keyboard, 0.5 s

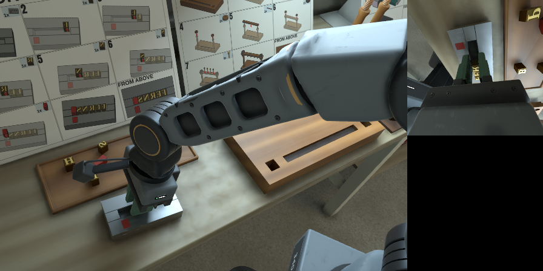R -27 561 304, -15 99 -8, -44 0 90, 16. Camera 1389, 12 76 63, 99 -15 0

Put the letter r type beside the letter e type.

> d1 f3 w1 x4
